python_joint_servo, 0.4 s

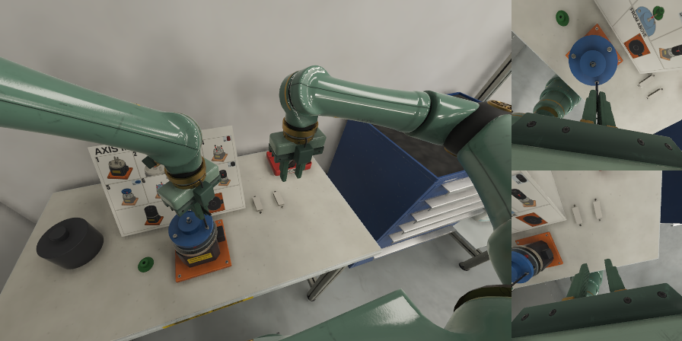R joints 84 49 -78 115 127 -120 108, 416 -214 263, 0 0 -100, -3 -100 0, 30. L joints 122 5 -127 104 132 -63 133, 396 16 233, 0 0 -100, 58 -81 0, 4. Torso joints 410. Base. Camera 119 -25 628, 66 -21 -72, -31 -95 0
right.servo_j([1.466, 0.859, -1.353, 2.006, 2.222, -2.100, 1.879])
right.gripper.move(0.030)
left.servo_j([2.135, 0.092, -2.222, 1.809, 2.302, -1.091, 2.319])
left.gripper.move(0.004)
torso.move(0.410)
base.move(0.000, 0.000, 0.000)

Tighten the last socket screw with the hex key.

right.servo_j([1.465, 0.862, -1.352, 2.007, 2.222, -2.099, 1.877])
left.servo_j([2.097, 0.114, -2.175, 1.810, 2.265, -1.152, 2.130])
left.gripper.move(0.000)
